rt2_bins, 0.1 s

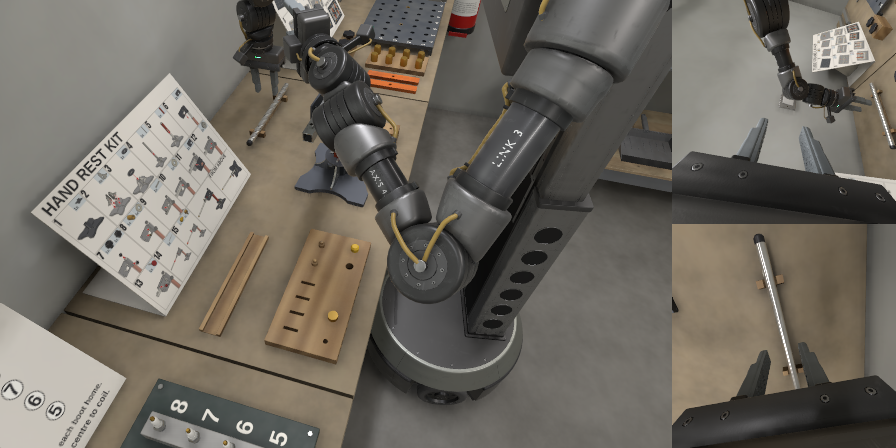R 622 -250 92, -1 0 -100, 98 -18 -1, 40. L 481 20 413, 50 -87 0, 0 0 -100, 45. Base. Camera 328 784 771, 6 -64 -77, -99 -10 1

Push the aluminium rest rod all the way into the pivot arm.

0 128 128 128 128 128 128 162 128 128 128 128 128 128 151 128 128 128
